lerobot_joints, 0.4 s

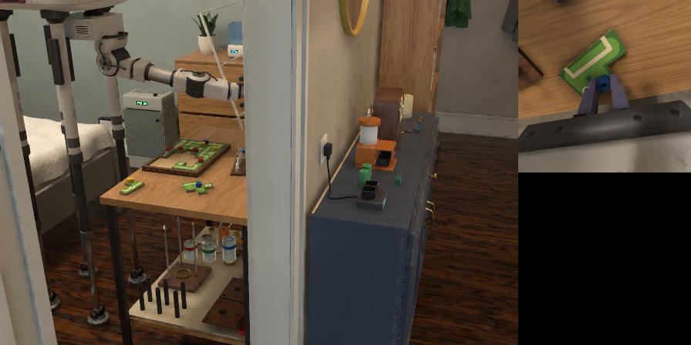R joints 3 77 -82 31 77 -83 28, 924 157 3, 0 0 -100, 0 100 0, 19. Torso joints 675. Base. Camera 1566 -1974 820, -32 87 -38, 94 34 -1
{"j1.pos": 2.6, "j2.pos": 77.1, "j3.pos": -82.5, "j4.pos": 30.9, "j5.pos": 76.8, "j6.pos": -82.6, "j7.pos": 28.1, "grip.pos": 18, "t1.pos": 674.5, "forward.pos": 0.0, "left.pos": 0.0, "turn_left.pos": 0.0}

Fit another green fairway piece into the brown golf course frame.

{"j1.pos": 5.1, "j2.pos": 79.0, "j3.pos": -81.5, "j4.pos": 36.4, "j5.pos": 76.5, "j6.pos": -85.9, "j7.pos": 30.7, "grip.pos": 1, "t1.pos": 674.5, "forward.pos": 0.0, "left.pos": 0.0, "turn_left.pos": 0.0}
